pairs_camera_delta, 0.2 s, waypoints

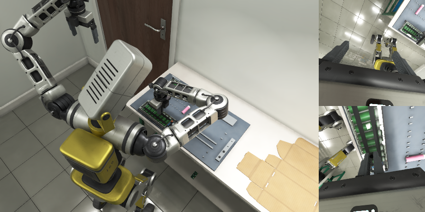R 5 28 1218, -1 60 80, 67 -59 45, 10. L -334 -315 1009, -2 60 80, 90 36 -25, 110. Base. Camera 1076, 2 -60 -80

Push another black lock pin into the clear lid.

R: position x=-46 y=-20 z=+12 rotation rx=+0.2 ry=-0.2 rz=+0.1 grip=-9 | L: position x=+0 y=+0 z=+0 | base forward=+0 left=+0 turn_left=+0.0
